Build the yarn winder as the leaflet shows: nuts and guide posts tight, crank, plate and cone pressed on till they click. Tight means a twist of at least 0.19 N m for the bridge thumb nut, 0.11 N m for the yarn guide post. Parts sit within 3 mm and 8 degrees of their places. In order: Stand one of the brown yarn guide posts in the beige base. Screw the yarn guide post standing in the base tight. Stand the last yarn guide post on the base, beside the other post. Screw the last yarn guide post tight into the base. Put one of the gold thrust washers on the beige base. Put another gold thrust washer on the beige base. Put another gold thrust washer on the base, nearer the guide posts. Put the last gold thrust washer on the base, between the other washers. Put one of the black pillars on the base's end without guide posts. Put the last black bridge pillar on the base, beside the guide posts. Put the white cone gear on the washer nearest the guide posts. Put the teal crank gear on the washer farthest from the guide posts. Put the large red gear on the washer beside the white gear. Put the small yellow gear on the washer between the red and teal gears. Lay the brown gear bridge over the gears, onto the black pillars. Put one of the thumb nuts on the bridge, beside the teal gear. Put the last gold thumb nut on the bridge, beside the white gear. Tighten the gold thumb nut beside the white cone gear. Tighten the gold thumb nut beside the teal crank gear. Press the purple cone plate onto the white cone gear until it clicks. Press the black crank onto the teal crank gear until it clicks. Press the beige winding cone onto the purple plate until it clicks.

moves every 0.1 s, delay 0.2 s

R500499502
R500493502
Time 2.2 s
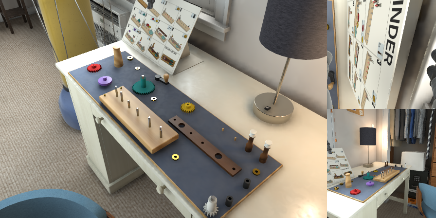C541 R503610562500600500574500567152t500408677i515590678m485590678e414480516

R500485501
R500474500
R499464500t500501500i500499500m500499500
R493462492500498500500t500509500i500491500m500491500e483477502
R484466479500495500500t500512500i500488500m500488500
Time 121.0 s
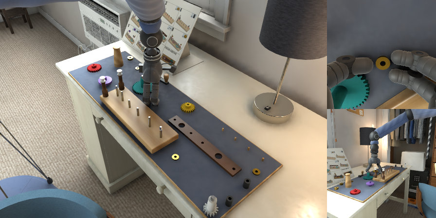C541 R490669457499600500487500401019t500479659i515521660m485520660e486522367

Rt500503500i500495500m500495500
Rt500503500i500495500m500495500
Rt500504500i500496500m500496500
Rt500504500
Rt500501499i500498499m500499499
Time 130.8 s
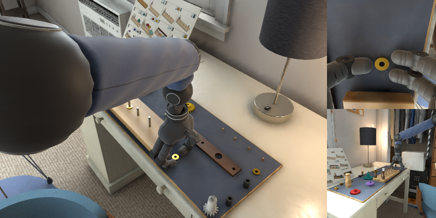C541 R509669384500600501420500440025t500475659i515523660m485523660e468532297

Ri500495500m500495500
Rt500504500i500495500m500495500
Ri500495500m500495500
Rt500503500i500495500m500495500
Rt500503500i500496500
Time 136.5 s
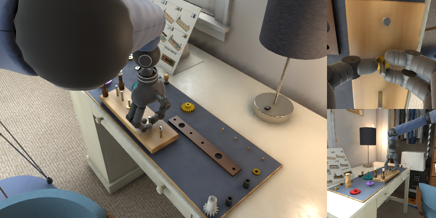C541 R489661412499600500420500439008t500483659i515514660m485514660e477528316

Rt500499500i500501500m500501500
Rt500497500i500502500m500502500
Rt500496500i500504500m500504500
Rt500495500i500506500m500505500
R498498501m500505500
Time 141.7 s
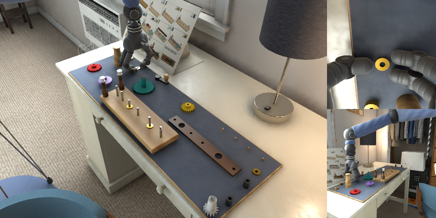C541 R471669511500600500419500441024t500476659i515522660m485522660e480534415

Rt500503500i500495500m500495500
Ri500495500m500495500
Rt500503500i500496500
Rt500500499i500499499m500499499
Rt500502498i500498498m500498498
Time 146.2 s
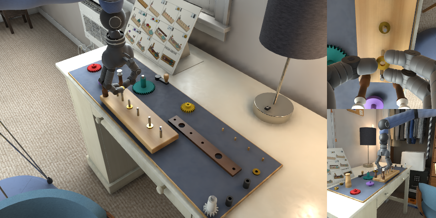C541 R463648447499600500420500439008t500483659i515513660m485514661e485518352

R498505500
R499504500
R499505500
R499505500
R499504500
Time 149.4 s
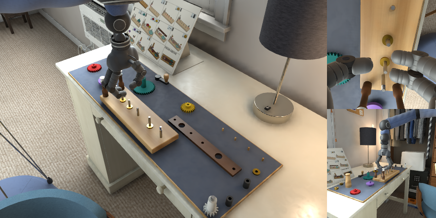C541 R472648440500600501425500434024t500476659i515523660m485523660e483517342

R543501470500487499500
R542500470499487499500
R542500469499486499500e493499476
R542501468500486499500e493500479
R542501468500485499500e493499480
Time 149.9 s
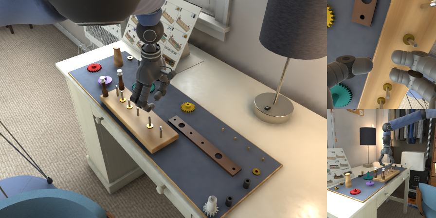C541 R495649423499600500443500418024t500476659i515523660m485523660e479516327

R542501469500485499500
R542500470500485499500
R542501469500485499500
R542501469500484499500e497513487
R542501469499484499500e499514492
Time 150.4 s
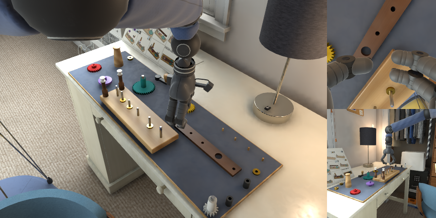C541 R517650407499600501466500406025t500476659i515523660m485523660e476516319

R541501468499485499500e500508497
R542500469500486499500e501501502
R542500469500486499500e502505503
R542500469500487498500e503515502
R541501468499488499500e504516505
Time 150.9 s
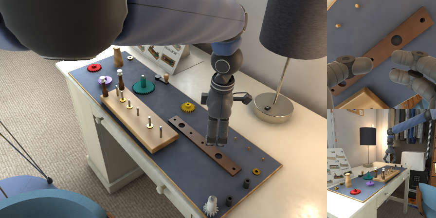C541 R540651390498600501494501400025t500476659i515523660m485523660e475519315

R540501469499489499500e505510510
R537501473500490499500e506505514
R533501476500492499500
R524505483499495498500
R514509490499497498500
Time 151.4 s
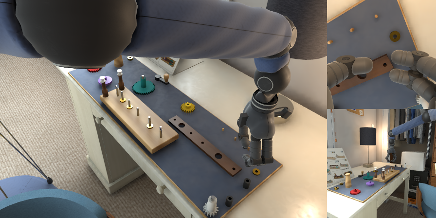C541 R564653373498600501516501401025t500476659i515523660m485523660e478523319

R506506495
R501501499
hold
hold
hold
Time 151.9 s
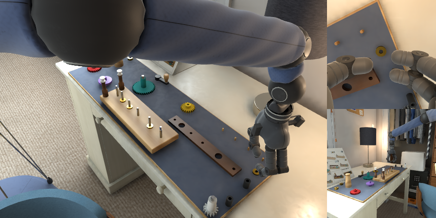C541 R569656370499600500519500402025t500476659i515523660m485523660e479525322

hold
R499509501
R499519501
R499523501
R499521502
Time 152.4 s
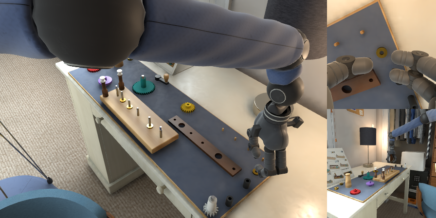C541 R568661370499600500519500402025t500476659i515523660m485523660e479528323

R499515502
R498509501
R498504500
R498501500
hold
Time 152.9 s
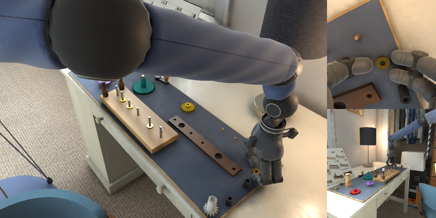C541 R569669370499600500519500402025t500476659i515523660m485523660e480533325

hold
Rt500505500i500496500m500496500
Rt500506500i500495500m500495500
Ri500495500m500495500
Rt500503500i500495500m500495500
Rt500503500i500495500m500495500
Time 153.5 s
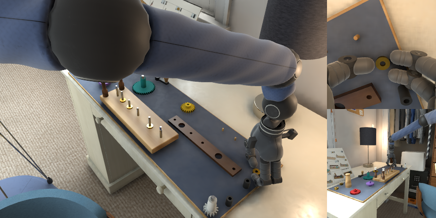C541 R569669370500600500519500402016t500481659i515519660m485520660e480533324

R499497500i500495500m500495500
Rt500503500i500495500m500495500
R499497501t500499500i500495500m500494500
R499495501i500494499m500494499
R498493501t500499499i500494499m500493499
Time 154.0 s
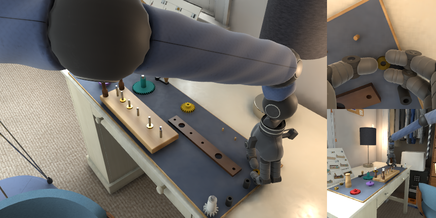C541 R569669370500600500519500402009t500483659i515514661m485514661e480533324

R498490500t500503498i500498498m500498498
R498485500t500507497i500498498m500497498
R498481500t500508496i500497497m500497497
R498486500t500508496m500496497
Ri500495497m500495497
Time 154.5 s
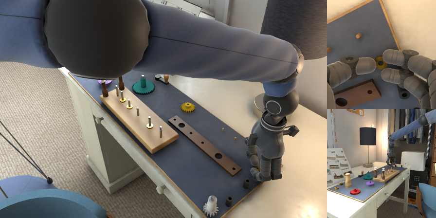C541 R568664370500600500519500402008t500481660i515512661m485511661e479529323

hold
Rt500509495i500494497m500494497
R498498502
R489495507500502500500
R479493512500505500500t500510494i500493496m500493496
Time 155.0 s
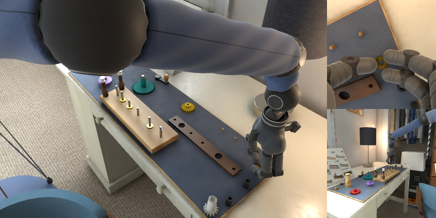C541 R568662370500600500519500402008t500482660i515512661m485511661e479529323

R468491518500508500500
R460490523500511500500
R456488527500513500500e495498488
R454488528500515501500e496497491
R453487529500517501500e497499493
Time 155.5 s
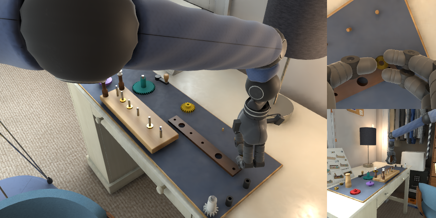C541 R554659379500600500505500400008t500482660i515512661m485511661e476526314

R452488529500518501500e497500493
R452489529501519501500e498500496
R452489529501520501500
R453488528500520501500
R453488528500519502500
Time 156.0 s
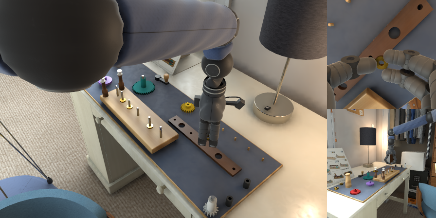C541 R532654393501600500476500403008t500482660i515512661m485511661e474525310

R453489528500519502500
R452489529500519501500e504500509
R452489529500518501500e505498511
R452489529500516501500e506500514
R453490529500515501500e507500517
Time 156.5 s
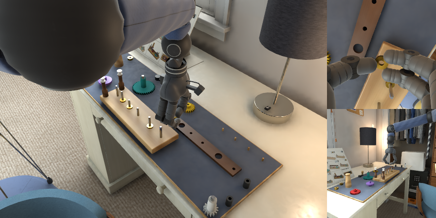C541 R504647409501600500440501420008t500482660i515512661m485511661e475524313

R454492528500514501500e507499517
R459498525500511501500
R466506519500508501500
R480513512500505501500
R492515505
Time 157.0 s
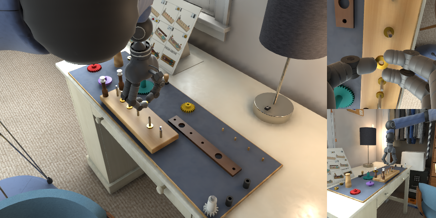C541 R483644422501600500423501436008t500482660i515512661m485512661e478524321

R498509502
R498502500
hold
hold
R499501502
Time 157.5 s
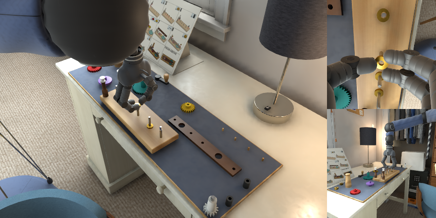C541 R478650425500600500421500439008t500482660i515512661m485512661e480527325

R500504503
R499505502
R499505501
R499505500
R499505500
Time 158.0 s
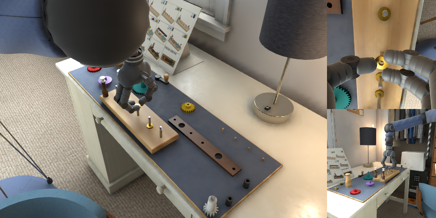C541 R478652426500600500421500439008t500482660i515512661m485512661e480529326

R499503500
R499501500
hold
hold
R500504500
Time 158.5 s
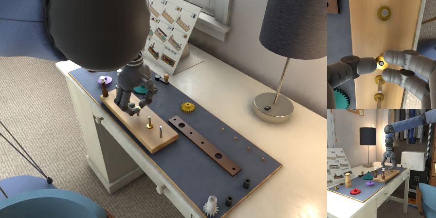C541 R478654426500600500421500439008t500482660i515512661m485512661e480530326

R500510500e501505501
R500513500e501505501
R499513500
R499511500
R499503500t500509495
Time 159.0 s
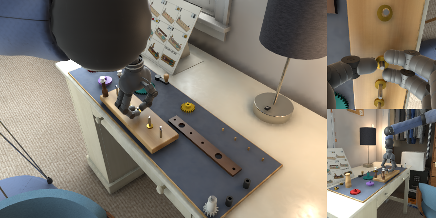C541 R478659426500600500421500439008t500482660i515513661m485512661e481531327

R499500500t500506496i500496497m500496497
Rt500500499i500503499m500503499
Rt500495500i500508499m500508499
Ri500509500m500509500
Rt500496499m500507500
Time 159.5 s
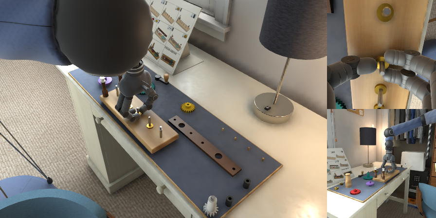C541 R478661426500600500421500439009t500482659i515514660m485513660e481533328

Rt500498499i500503500m500503500
hold
hold
hold
R499489500
R499481500
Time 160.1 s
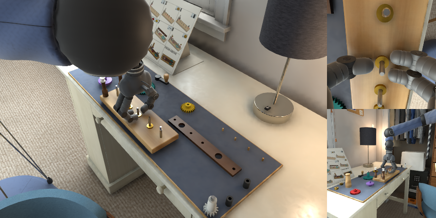C541 R478661426500600500421500439022t500477658i515521660m485521660e481533328

R498485501
hold
R499499500500500500500
hold
R499498500t500500501i500500501
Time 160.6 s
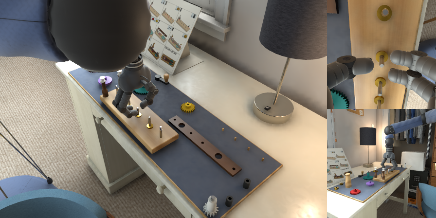C541 R478656426500600500421500439022t500477658i515521660m485521660e481530326

Rt500492508i500508507m500508507
Rt500474517i500529518m500529518
Rt500448519i500547519m500547519
Rt500443510i500553510m500554510
Rt500462502i500537502m500537502
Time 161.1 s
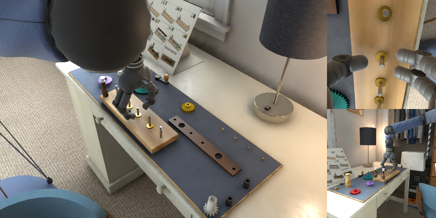C541 R478656426500600501421500439056t500461672i515539674m485539674e481530326

Rt500480497
Rt500492498i500511498m500511498
hold
R499497500
R500489499
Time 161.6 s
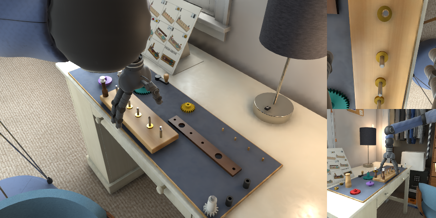C541 R478656426500600501421500439152t500409677i515588679m485588679e481530326

R502480497t500504500i500496500m500496500
R510472492t500512500i500489500m500488500
R518469485i500489500
R529473475t500510499i500490499m500490499e488486472
R536481469t500507499i500490499m500490499e487487471
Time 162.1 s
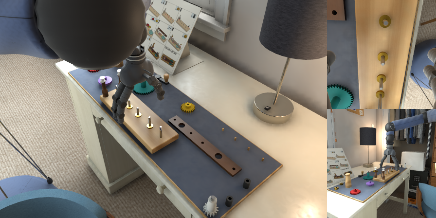C541 R481647423500600501421500439143t500416677i515582679m485582679e479527323

R540489466t500506500i500489500m500489500e488484477
R542496466t500506500i500488500m500488500e490487481
R542501466t500507500i500488500m500487500e491499481
R541504465t500507500i500488500m500488500e492505482
R541505465t500508500i500488500m500488500e493507484
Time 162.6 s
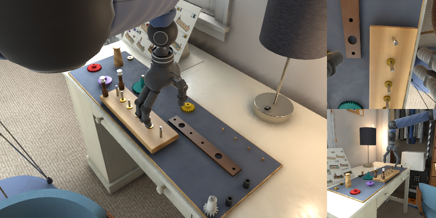C541 R502641406499600501421500439115t500428677i515565678m485565678e473519310

R541506465t500508500i500488500m500488500e495506489
R541506465t500509500i500488500m500488500e496506491
R542505466500499499500t500509500i500488500m500488500e498505495
R542506466t500510500i500488500m500488500e500504499
R542506465t500510500i500488500m500488500
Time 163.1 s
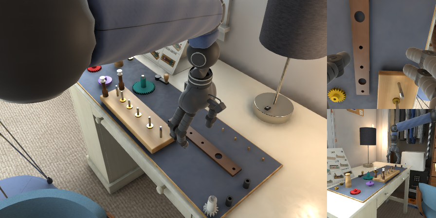C541 R527645385499600501421500439081t500442677i515545678m485545678e469521302

R542506464t500511500i500488500m500488500e502512501
R541506464t500512500i500488500m500488500
R537506467t500512500i500489500m500489500
R533505471t500512500i500495500m500495500
R526504478t500512500i500496500m500496500
